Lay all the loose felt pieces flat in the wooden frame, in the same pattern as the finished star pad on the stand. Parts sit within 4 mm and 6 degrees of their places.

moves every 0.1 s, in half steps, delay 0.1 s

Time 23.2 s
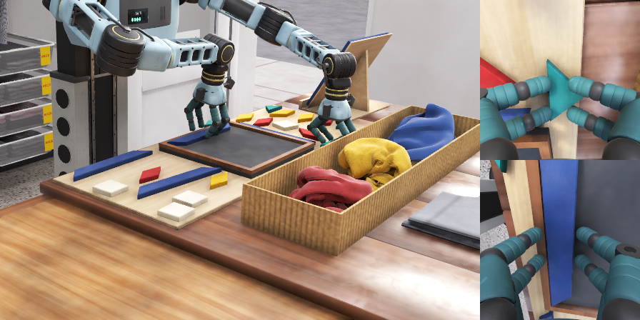C520 R484639693489599512580516442037t519473631i519526631m481526631r481473631e438577632 L570648695500600500578500437014t519515610i519485609m481485609r481515609e528580759

Lt500496497i500505497m500505497r500496497
Lt500494497i500508495m500508495r500493495
R498496499 L497498501t500496497i500506496m500506496r500494496
R498490499 L497494501
R498480499 L497484501m500505497
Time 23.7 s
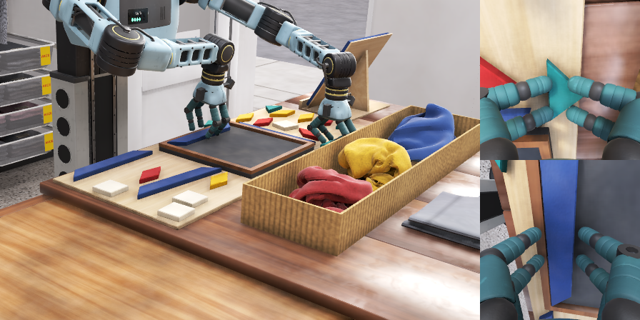C520 R484639693489599512580516442040t519472631i519528631m481528631r481473631e438577632 L570648695500600500578500437013t519515609i519485609m481485609r481514609e528580759

R497472501 L497466501
R493466497 L490454502
R485466489498500499500 L478450501
R469468471 L455452498
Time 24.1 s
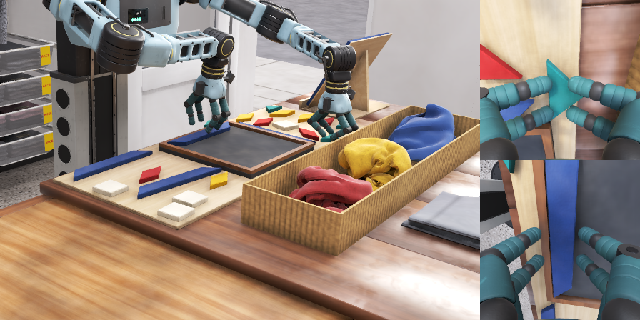C520 R484634693489599512580516442040t519472631i519528631m481528631r481472631e438575631 L569642695501600500578499437013t519515609i519485609m481485609r481514609e529578760

R450474450496500498500 L426454494t500495497i500507496m500506496r500493495
R427480427495500496500 L394462493499498502500t500494497m500507496r500492494
R408486407493498495500 L364472491i500508495m500508495
R395492395493498495500 L345482489501496503500
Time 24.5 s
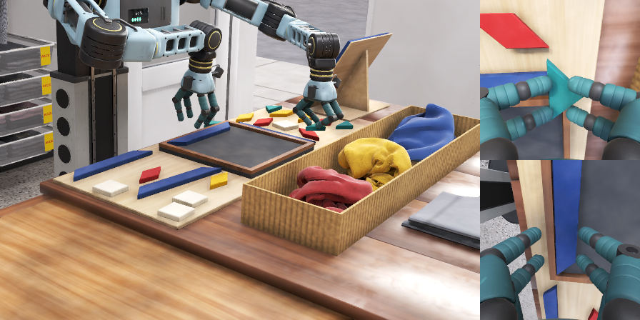C520 R475630684491599510580513441040t519472631i519528631m481528631r481472631e430572624 L556635694501600499578499438013t519514609i519485609m481485609r481514609e531577766

R390496388493498495500 L336490490
R388502387493500497500 L334496491
R387506385491500496500 L334500491501498503500
R388510387491500496500 L335504489501496503500
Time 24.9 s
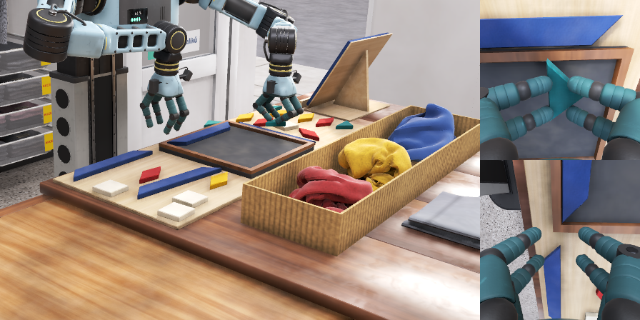C520 R457630665495600507581508441040t519472631i519528631m481528631r481472631e404568614 L529633692501600499579499439013t519514609i519485609m481485609r481514609e530581769

R391514391491500496500 L336508490
R399520401493500497500 L351514491
R411522413493500497500 L372518492501498503500
R431526433 L402522494
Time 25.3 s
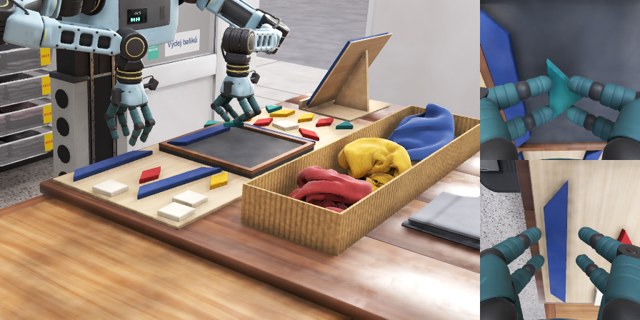C520 R439632646499600502581502441040t519472631i519528631m481528631r481472631e373561617 L502635690501600500580499440013t519514609i519485609m481485609r481514609e526586763

R453530453 L432528496t500495497i500507496m500506496
R472526475496500498500 L459526499t500496498i500505497m500505497r500494495
R488516488
hold
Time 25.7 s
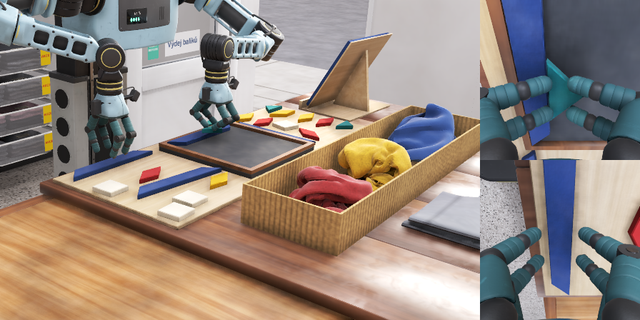C520 R431637638500600501581500441040t519472631i519528631m481528631r481472631e361557623 L491639689500600500581500441013t519514609i519485609m481485609r481514609e522590758

hold
R499500502499500502500
hold
hold
hold
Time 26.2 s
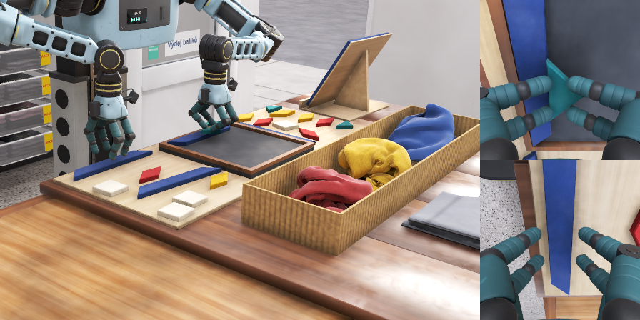C520 R431638637500600500581500441040t519472631i519528631m481528631r481472631e361557623 L490640689500600500581500441013t519514609i519485609m481485609r481514609e522591758

hold
R500498504 L501500503
R502498505 L503500503
hold
L500500504
hold
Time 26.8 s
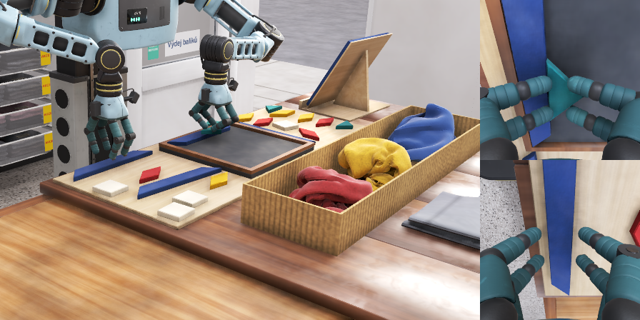C520 R431638638500600500581500441040t519472631i519528631m481528631r481472631e361557623 L491640689500600500581500441013t519514609i519485609m481485609r481514609e522591758

hold
R499510502 L499504502
R499522502 L499510502501500503500
R499528502 L499514502
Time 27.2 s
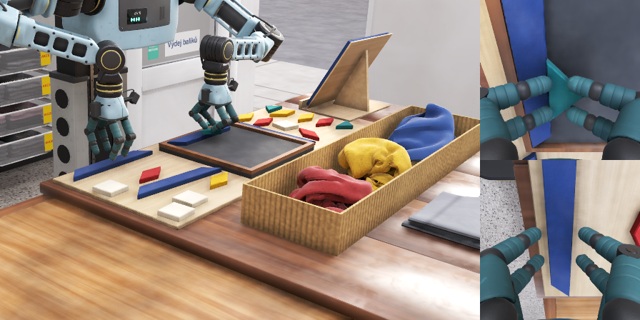C520 R431639638500600500581500441040t519472631i519528631m481528631r481472631e361557622 L490640689500600500581500441013t519514609i519485609m481485609r481514609e522591759

R501526503 L499518502
R499520502 L498514504
R499514502 L498510504
L498504504
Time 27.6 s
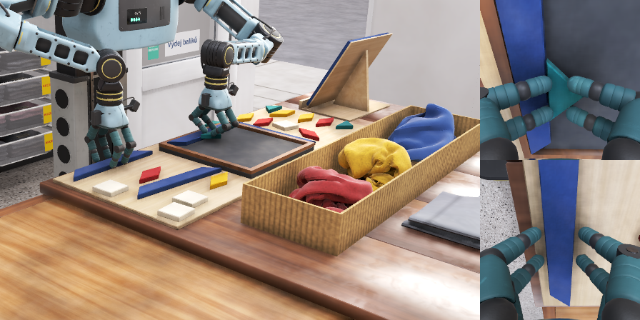C520 R431643638500600500581500441040t519472631i519528631m481528631r481472631e363559622 L490643689499600501581501441013t519514609i519485609m481485609r481514609e522592759

hold
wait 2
Rt500505500i500496500m500496500r500505500 Lt500498499i500503498m500503499r500497498
Lt500501500i500500499m500501500r500500501
Rt500505500i500496500m500496500r500505500 Lt500502500i500498500m500498500r500502500
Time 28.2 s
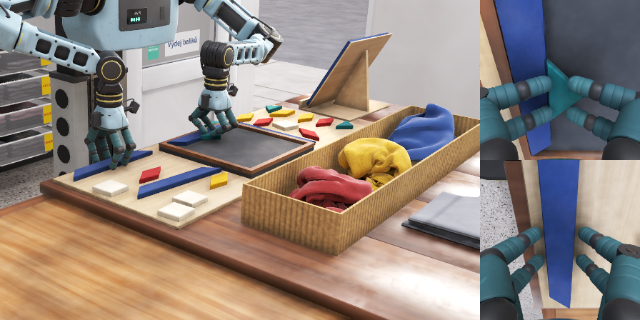C520 R431644638500600500581500441038t519473631i519527631m481527631r481473631e363559621 L490644689499600501581501441013t519514609i519485609m481485609r481514609e521592759

Rt500505500i500496500m500496500r500505500 Lt500505500i500495500m500495500r500505500
Rt500501500i500499500m500499500r500501500 Lt500510500i500491501m500490500r500510500
Rt500504498i500493498m500493498r500507498 Lt500508500i500492500m500492500r500508500
Rt500508497i500487496m500487496r500513496
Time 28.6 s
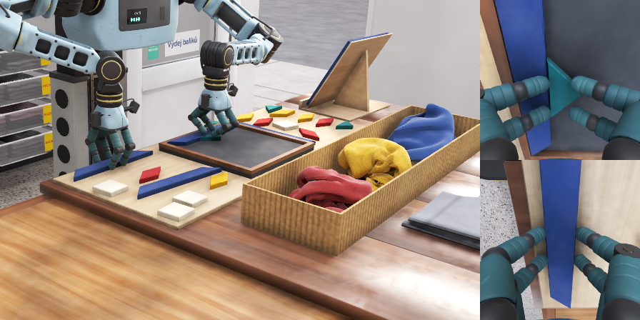C520 R431644638500600500581500441032t519477631i519525631m481525631r481477631e363559621 L490644689499600501581501441022t519519609i519481609m481481609r481519609e522592759

Rt500511497i500483495m500483495r500517495
Rt500510497r500516495
hold
R501496503 L499494502
R501492503 L499486502
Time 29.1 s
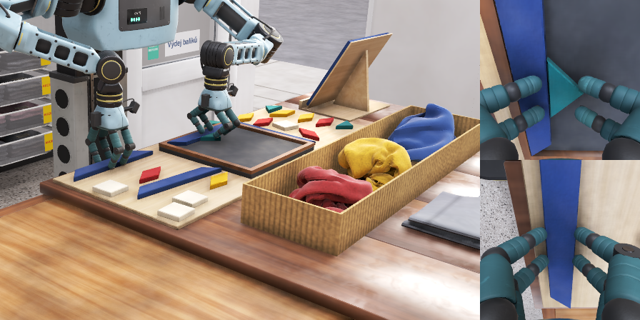C520 R431644638500600500581500441029t519479630i519523631m481523630r481478631e363559621 L490644689499600501581501441032t519524609i519476609m481476609r481524609e521592759

R500482504 L501478507
R498468504 L504470517
R505458504500504500500 L511470535
R515452506500512500500 L519472556
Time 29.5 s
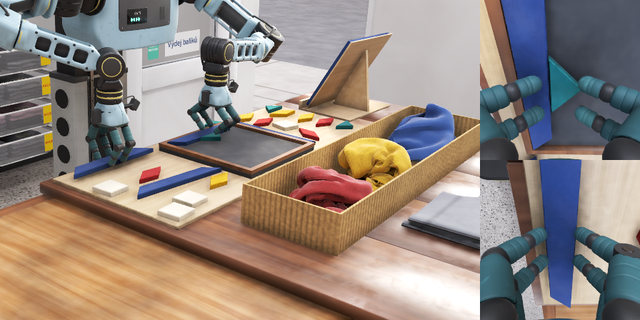C520 R432641638500600500581500441029t519479630i519523631m481523631r481478631e362558622 L490641690499600501581501441033t519524609i519475609m481476609r481524609e522591760

R537452514500528500500 L528478580500498500500
R567454523500550500500 L536484601
R596460531500572500500e600522456 L542490614501496498500
R621470538500592500500e634526454 L544494620
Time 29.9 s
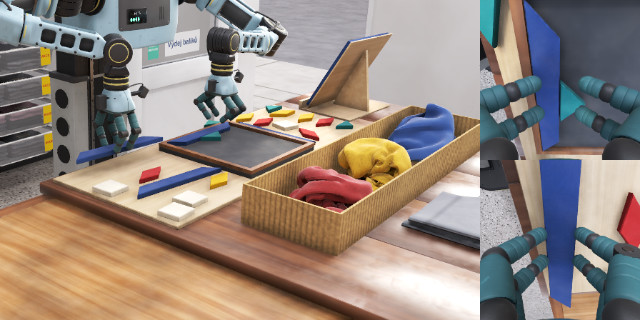C520 R437633639500600500571500430028t519479630i519523631m481523631r481478631e366559620 L495636702499600500581501441033t519524609i519475609m481476609r481524609e526589772

R635482542500604500500e658528464 L545498622503496499500
R643490543498610499500e662532479 L544502624502496501500
R644498546499612497500t500506498i500488496m500488496r500512496e660532498 L544506624
R644504546499610497500t500503499i500494498m500494498r500507498e654528513 L541510621500498500500
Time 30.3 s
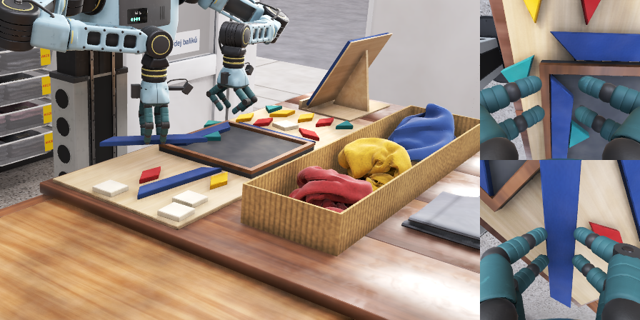C520 R459629645499600500521500402028t519479630i519523631m481523631r481479631e391563613 L502636722500600500582500443033t519524609i519475609m481476609r481524609e527582795

R632510543499602497500e636528524 L537514610501498498500
R613514536499588497500 L533518595
R586522527499568497500m500493498r500507498 L525522572502498501500
R557530519500548496500 L517528551502498501500
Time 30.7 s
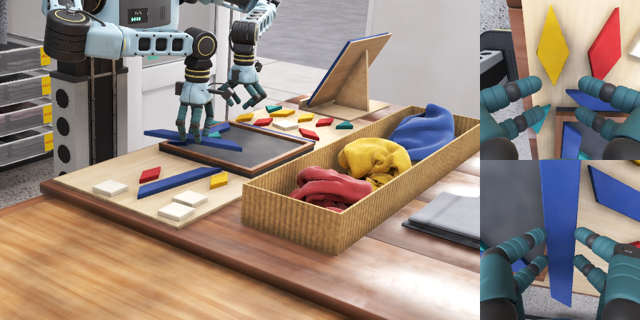C520 R482631653499600500461499408029t519478630i519523630m481524630r481478631e416568617 L509638741500600499583499444033t519524609i519475609m481476609r481524609e520570816

R533530510500528496500 L509524530
R514520504499514497500 L503516514
hold
hold
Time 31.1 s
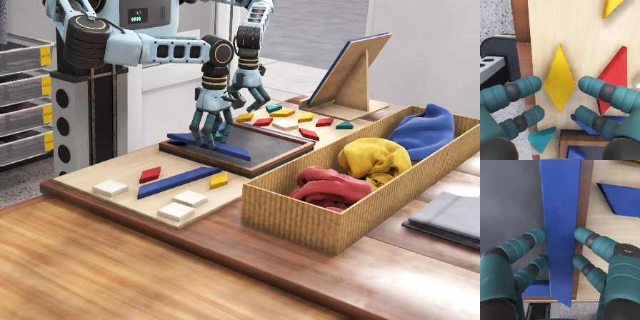C520 R491635655500600500442500419029t519478630i519523630m481523630r481478631e423571620 L512642748500600500583500445033t519524609i519475609m481476609r481524609e517566821

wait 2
L498498499
hold
R497500497 L497498497
hold
L497498497
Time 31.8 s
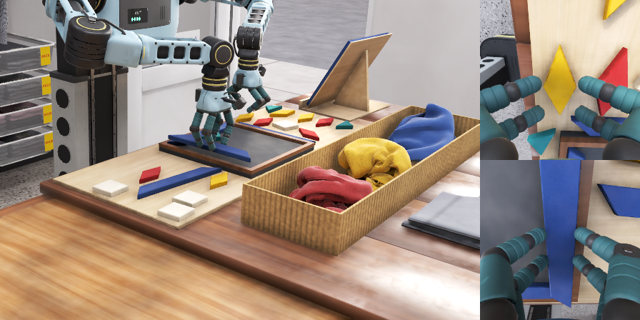C520 R491636655500600500441500419029t519478630i519523630m481523630r481478631e423572620 L512642748500600500584500445033t519524609i519475609m481476609r481524609e517566821

hold
hold
hold
R498502504490500507500 L497508501
R500508504481500514500 L496518500500498500500
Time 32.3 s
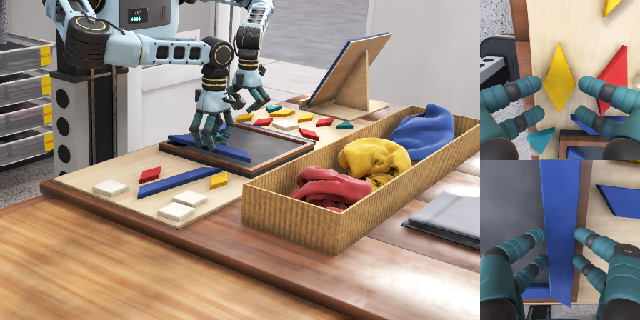C520 R491636655500600500441500419029t519478630i519523630m481523630r481478631e423572620 L512642748500600500584500445033t519524609i519475609m481476609r481524609e517566821

R502514505478500515500 L497526501
R502518505482500512500 L497524501
R498518504 L497520501
R497514501 L497514501
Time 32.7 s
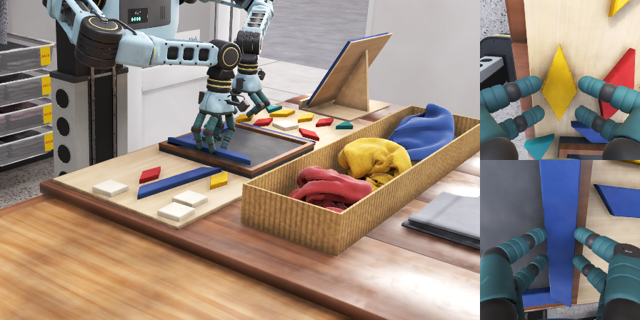C520 R491638655492599489442487420029t519478630i519523630m481523630r481478631e429572623 L512646748500600500584500446033t519524609i519475609m481476609r481524609e518568820

R496508500499500502500
L498502499
R498500499500500500500
hold
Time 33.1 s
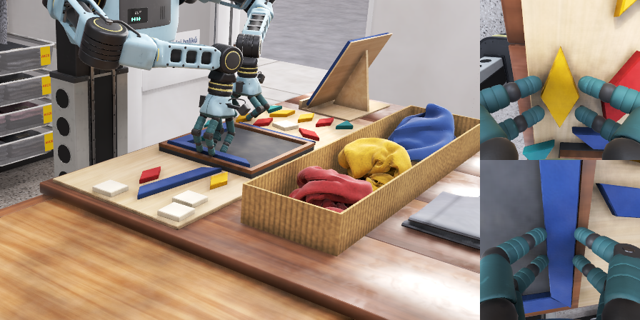C520 R491640655490599487442484420029t519478630i519523630m481523630r481478631e431573624 L512648748500600500584500446033t519524609i519475609m481476609r481524609e518568820

hold
hold
Rt500501500i500496499m500496499r500504499 Lt500495500i500505500m500505500r500495500
Rt500499500i500501500m500501500r500499500
Rt500498500i500502500m500502500r500498500 Lt500495500i500505500m500505500r500495500
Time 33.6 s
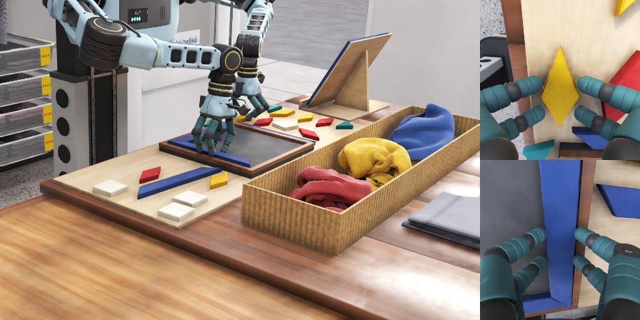C520 R491640655491599487442484420030t519478630i519523630m481524630r481478631e430573624 L512648748500600500584500446028t519522609i519477609m481478609r481522609e518568820

Rt500497500i500504500m500504500r500496500 Lt500495500i500505500m500505500r500495500
Rr500497500 Lt500495500i500505500m500505500r500495500
Rt500497500i500502500m500502500r500496500 Lt500495500i500505500m500505500r500495500
Lt500499499i500501499m500501499r500499499
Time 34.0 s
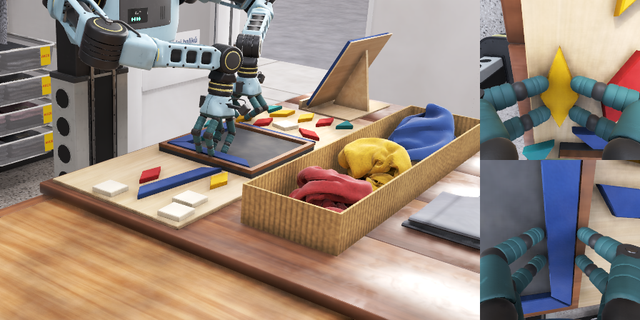C520 R491640655491599487442484420036t519475630i519527630m481527631r481474631e430573624 L512648748500600500584500446018t519517610i519482609m481483609r481517610e518568820

Rt500498500 Lt500497497i500504497m500504497r500496497
R497496501 Li500505496m500505496
R497490501t500499501i500501501 L497496501i500505497
R497480501m500501501 L497488501r500495497
R498470499 L497476501t500496498i500506497m500506497
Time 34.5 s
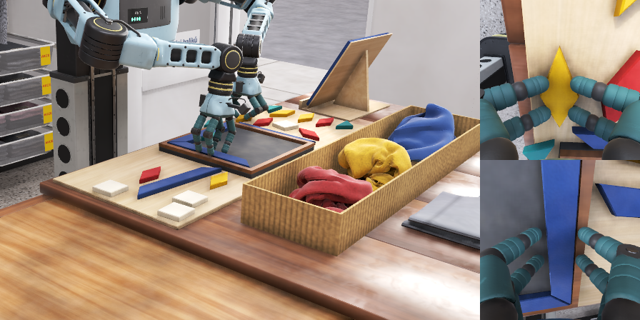C520 R491639655491599487442484420039t519472631i519528631m481527631r481472631e430572624 L511648748500600500584500446018t519517609i519482609m481483609r481517609e518568820

R495464496500504500500 L496466494500496500500t500495497i500507496m500507496r500494496
R492462488499514497500 L495460482500492500500
R485466474500532496500 L491452461500480500500i500508495m500508495r500493495
R476472455500554491500 L486444433500464500500
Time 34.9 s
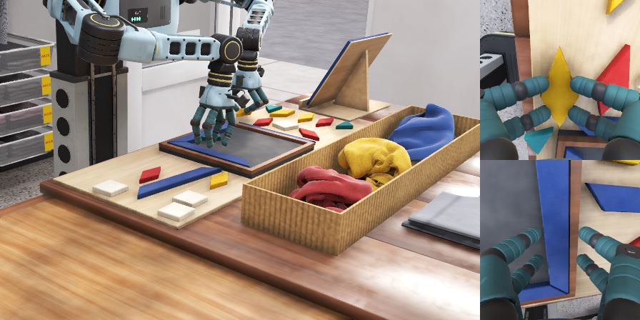C520 R490633654491599488438485423040t519472631i519528631m481528631r481472631e430570623 L511642746500600500586500448018t519517609i519482609m481483609r481517609e518567820

R468480434501576487500 L479448403500448500500
R461488415500596485500 L475462378500434500500
R455494404502610486500 L471478361500426500500
R452500400502618486500 L468490353500422500500
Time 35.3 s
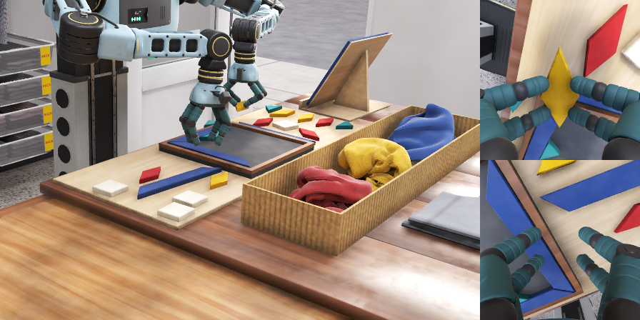C520 R485630643494599491409491459040t519472631i519528631m481528631r481472631e420569618 L508634730500600500597500478018t519517609i519482609m481483609r481517609e524576807

R450506400504618486500 L468498353498420499500
R451512402503618488500 L468504355498422499500
R454516410504608491500 L471510367499428497500
R461520424505594493500 L475514387498438499500
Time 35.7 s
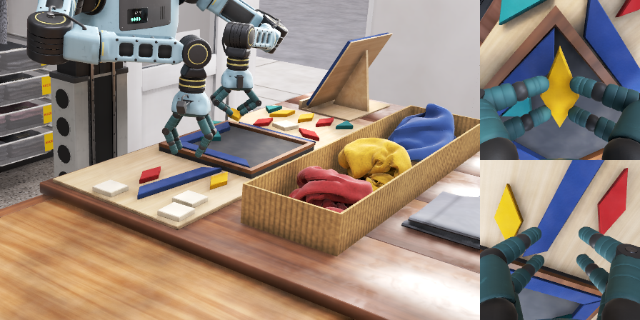C520 R477631626498600497404499528040t519472631i519528631m481528631r481472631e405569615 L503634704499600500597500524018t519516609i519482609m481483609r481516609e526589780

R471526441504572495500 L481522413498452499500
R480532461503550497500 L488530442496466498500
R489528480501528498500 L493530466496480498500
R495516491
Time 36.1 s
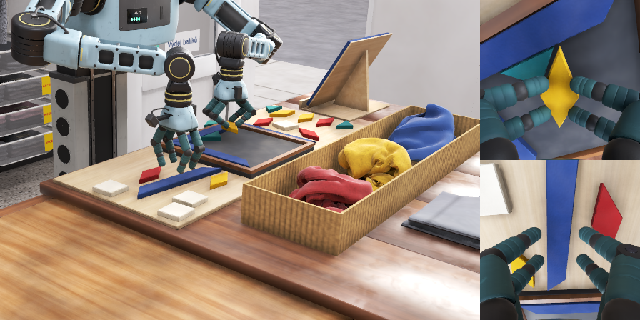C520 R472636615500600501424500565040t519472631i519528631m481528631r481472631e397570614 L500638689500600501587500550018t519517609i519482609m481483609r481517609e521593762

hold
Lt500495497i500509494m500509494r500492495
hold
hold
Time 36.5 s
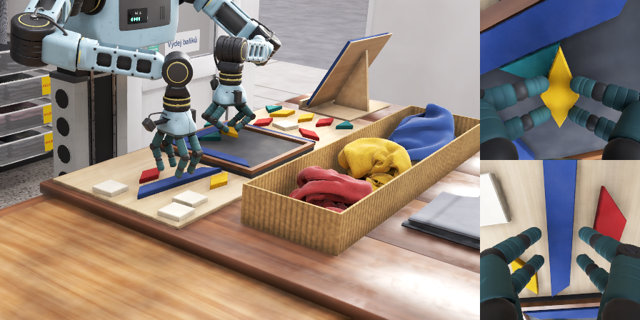C520 R472638615500600500426500567040t519472631i519528631m481528631r481472631e396570614 L500640688500600500585500552018t519517609i519482609m481483609r481517609e520594761

hold
R500498504500502500500
R502498505 L502500505
hold
R500498504
L498500504
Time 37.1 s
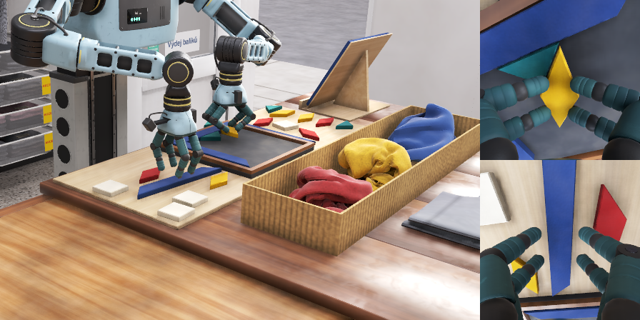C520 R472638615500600500426500567040t519472631i519528631m481528631r481472631e396570614 L500640688500600500585500552018t519517609i519482609m481483609r481517609e520594762

L498500504
R499498502
hold
R501504503 L501502503
R500516504 L501508503499500502500
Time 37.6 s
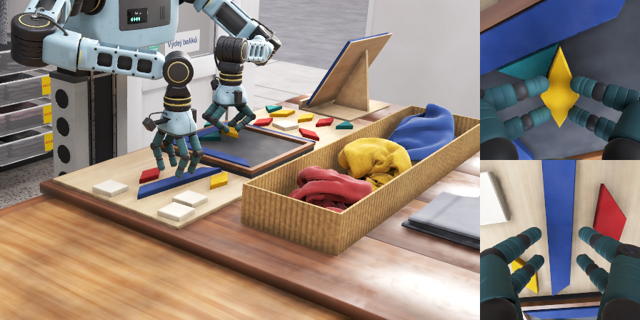C520 R472638615500600500426500567040t519472631i519528631m481528631r481472631e396570614 L500640688500600500585500552018t519517609i519482609m481483609r481517609e520594762

R500526504 L501512503
R501526503498498499500 L499516502
R501522503 L499516502
R499516502 L497512501
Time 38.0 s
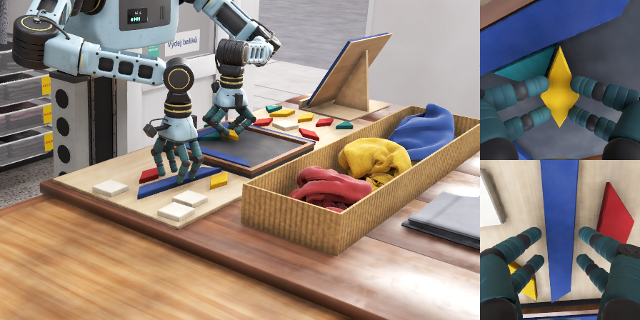C520 R473642615500600500426500567040t519472631i519528631m481528631r481472631e397572615 L500642688499600499585501552018t519517609i519482609m481483609r481517609e520595762

R498510504
R499504502 L497502501500500500500
hold
hold
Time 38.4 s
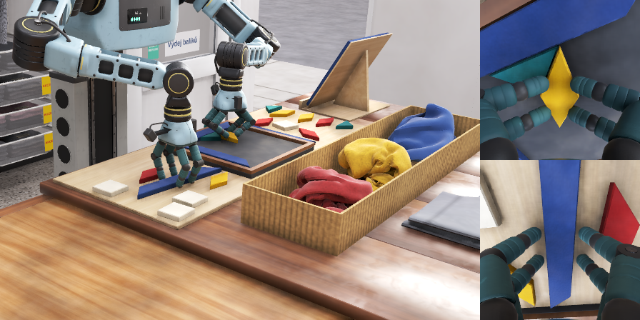C520 R473644615501600500426501567040t519472631i519528631m481528631r481472631e397573615 L500644688499600500585501552018t519517609i519482609m481483609r481517609e520595762

hold
Rt500506500i500494500m500494500r500505500 Lt500497499i500505497m500505497r500496498
Lt500499500i500499500m500499500r500499500
Rt500506500i500494500m500494500r500505500 Lt500502500i500498500m500498500r500502500
Rt500501500i500497500m500494500r500505500 Lt500505500i500495500m500495500r500505500
Rt500503499i500496499m500496499r500502500 Lt500507500i500494500m500493500r500508500
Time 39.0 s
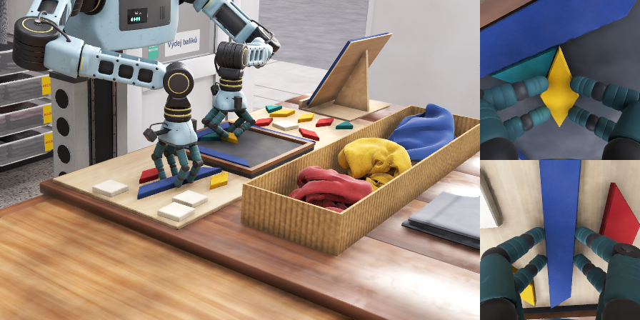C520 R473644615501600500426501567032t519477632i519524632m481524632r481476631e397573615 L500644688499600500585501552019t519517609i519482609m481482609r481517609e520595762

Rt500507498i500490497m500490497r500508498 Lm500495500
Rt500511496i500484494m500484494r500515495 Lt500503500m500497500
Rt500512496i500482494m500482494r500517494
R499496502m500483494 L501494503
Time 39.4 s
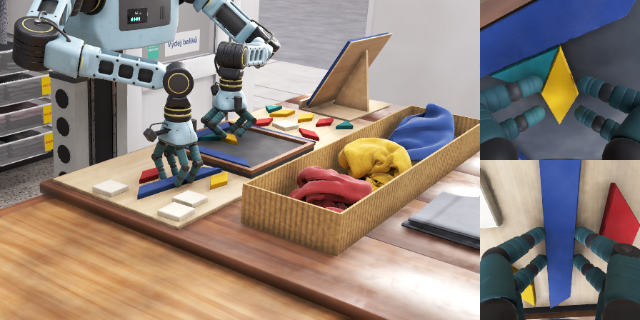C520 R473644615501600500426501567029t519478631i519523631m481522631r481477631e397573615 L500644688499600500585501552031t519524609i519476609m481476609r481524609e520595762

R499492502 L500486504
R499478502 L501476507500504500500
R498460504e502480495 L504470515500508500500
R505448509 L511470529500518500500
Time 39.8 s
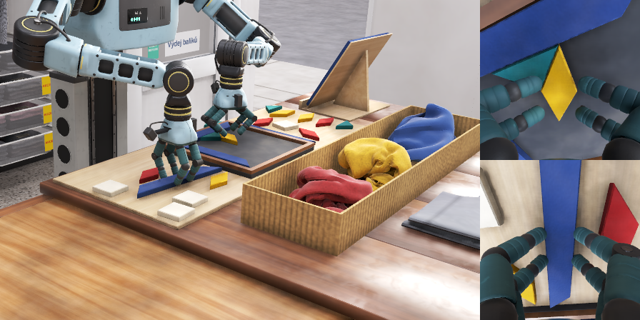C520 R473642615501600500426501567029t519478631i519523631m481522631r481478631e397572615 L500642689499600499586501551032t519524609i519476609m481476609r481525609e520595763

R515446515 L520472548500532500500
R538452532499498502500 L533478569500546500500
R564460554 L543484586500558500500
R593468578500496500500 L547488597500566500500
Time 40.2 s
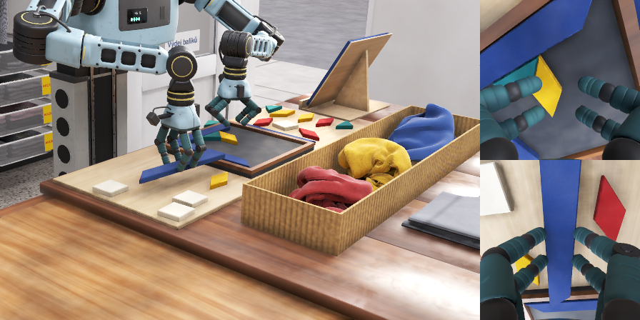C520 R475634617501600500425501567028t519478631i519522631m481522631r481478631e399569614 L503637695500600499593501537032t519524609i519476609m481476609r481525609e524592769

R615478596500494500500 L551492603501570498500
R629484609500492500500 L550496605503570499500
R637492615500492500500 L550502605503570499500
R639498616501492498500 L548506604502570501500
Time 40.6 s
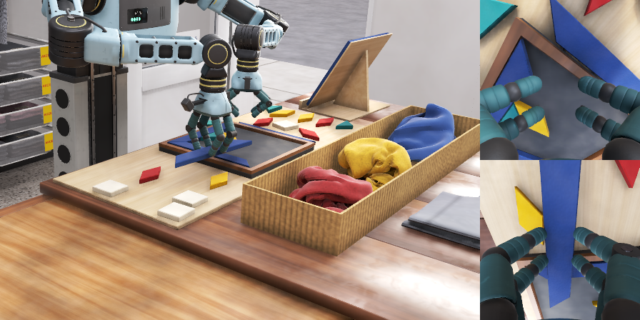C520 R493630632499600500423500564028t519478631i519522631m481522631r481478631e418571618 L512635712500600499600500497032t519524609i519476609m481476609r481525609e527585788

R636504614501492498500 L547510601502570501500
R624510605499492497500 L544514594501564498500
R607514590499494497500 L536518581501554498500
R581522570 L527522562501542498500
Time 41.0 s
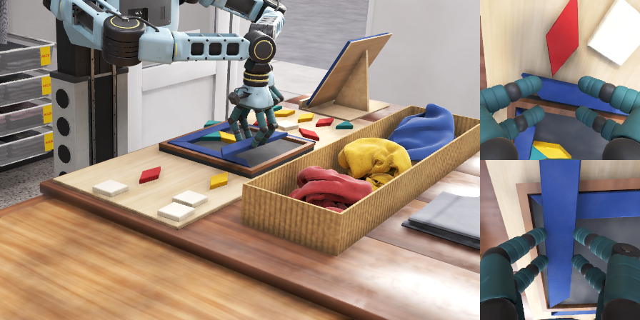C520 R517630651499600501421499561028t519478631i519522631m481522631r481478631e443571633 L520637730500600499591500458032t519524609i519476609m481476609r481525609e525576806

R555530548 L519526541502530501500
R532528527500498496500 L509524524502518501500
L504514511
R504508502
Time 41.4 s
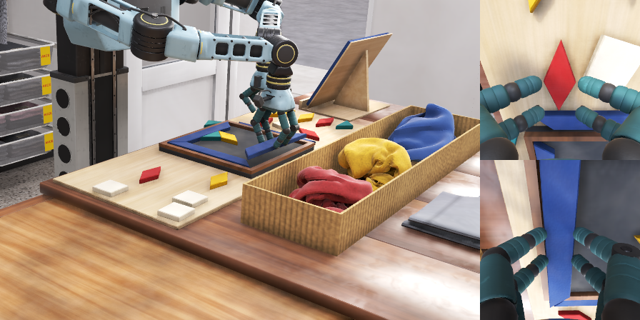C520 R529635661499600500419499559028t519478631i519522631m481522631r481478631e454572648 L525642738499600500580500440032t519524609i519476609m481476609r481525609e522572813

R498502499 L497500501
hold
hold
hold
hold
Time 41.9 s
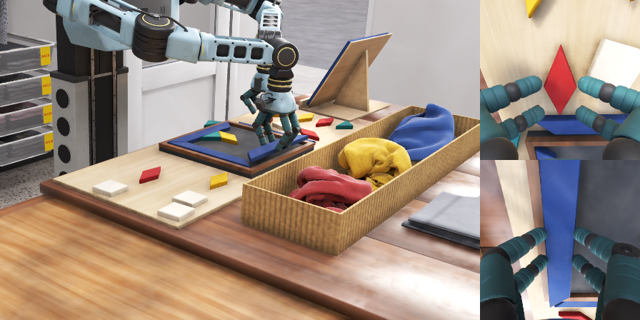C520 R530636661500600500419500559028t519478631i519522631m481522631r481478631e454572648 L525642739500600500579500439032t519524609i519476609m481476609r481525609e522572814

R495498498 L496498498
R495500496 L495498496
hold
R496500498
hold
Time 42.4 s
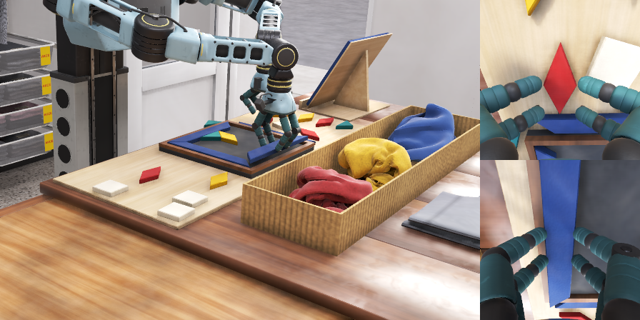C520 R529636661500600500419500559028t519478631i519522631m481522631r481478631e454572648 L525642738500600500579500439032t519524609i519476609m481476609r481525609e522572813

hold
R493500501492498492500 L497508501
R491504500489496486500 L498520499499500497500
R490512502486498481500 L498524499
R493518501488498482500 L496524498
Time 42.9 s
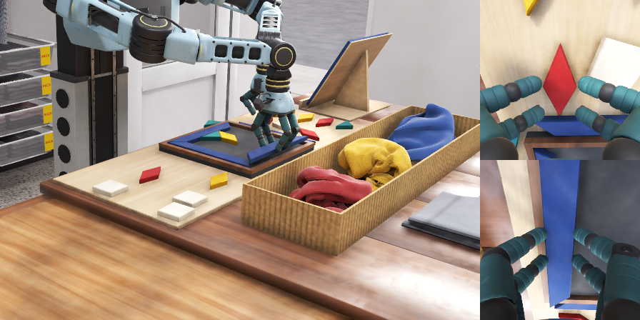C520 R529636661504600497419505558028t519478631i519522631m481522631r481478631e453573646 L525644739500600500579500439032t519524609i519476609m481476609r481525609e522572813

R495518502 L498518499
R496514500 L498514499500500500500
hold
hold
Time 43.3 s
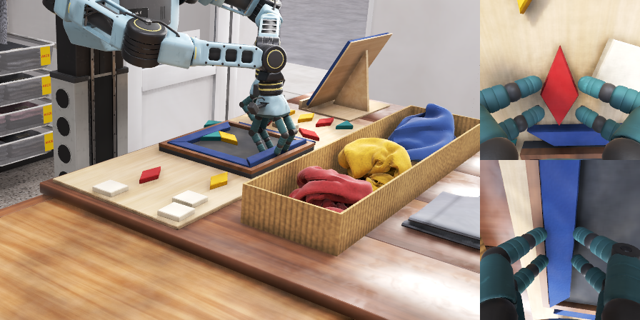C520 R529639661511599492419514557028t519478631i519522631m481521631r481478631e450574643 L525648738500600500579500439032t519524609i519476609m481476609r481525609e522574813

L497500501
hold
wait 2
R498500499t500508498i500488496m500488496r500512496 Lt500495500i500505500m500505500r500495500
Rt500503499i500496499m500496499r500504499
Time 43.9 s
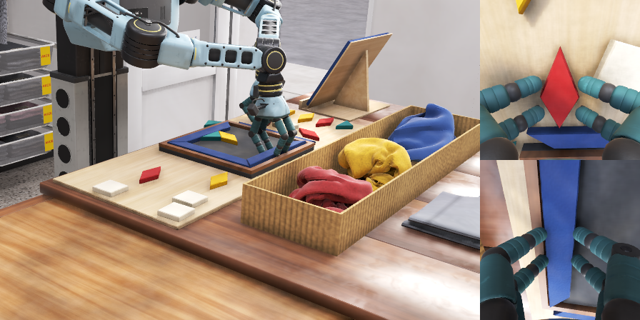C520 R529640661511599492419514557028t519478631i519522631m481521631r481478631e450575643 L525648738500600500579500439032t519524609i519476609m481476609r481525609e522574813

Rt500499500i500501500m500501500r500499500 Lt500495500i500505500m500505500r500495500
Rt500497500i500503500m500503500r500497500 Lt500495500i500505500m500505500r500495500
Rt500495500i500504500m500504500r500495500 Lt500495500i500505500m500505500r500495500
Rr500497500 Lt500499500i500505500m500505500r500495500
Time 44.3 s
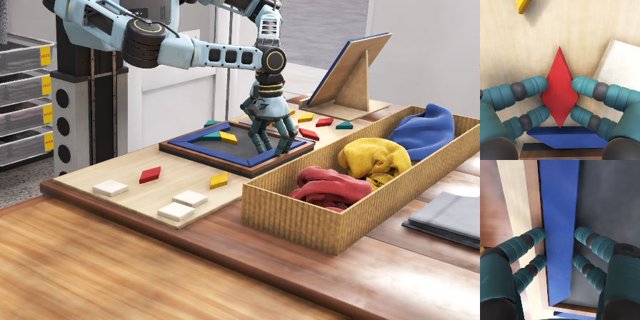C520 R529640661511599492419514557032t519476631i519524631m481524631r481476631e450575643 L525648738500600500579500439020t519518609i519481609m481482609r481519609e522574813

Ri500503500m500503500 Lt500499499i500501499m500502499r500499499
Rm500502500r500499500 Lt500497497i500504497m500504497r500496497
Rm500502500r500499500
R498492499 L498496499
R497484501 L498492499i500505497m500505497
